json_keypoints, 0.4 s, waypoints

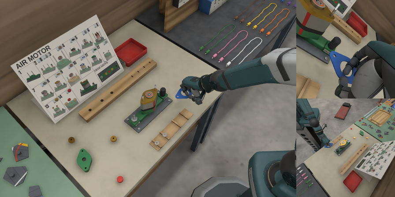R 321 -380 97, -2 -1 -100, 56 -83 0, 1, tips 18 34 107, 19 55 108, 7 45 64. Base. Camera 514 238 964, -2 -58 -82, -100 3 0
{"arm": {"points": [323.1, -379.5, 216.9, 315.2, -371.4, 96.9, 327.0, -388.9, 96.8], "thumb": [17.6, 33.7, 106.8], "index": [19.0, 54.9, 108.1], "middle": [6.6, 44.7, 64.0]}, "base": [0.0, 0.0, 0.000]}

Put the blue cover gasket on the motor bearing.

{"arm": {"points": [410.8, -364.0, 293.1, 399.5, -359.2, 173.3, 413.8, -373.4, 173.1], "thumb": [17.6, 36.1, 105.1], "index": [18.9, 51.2, 106.1], "middle": [6.6, 44.8, 63.9]}}
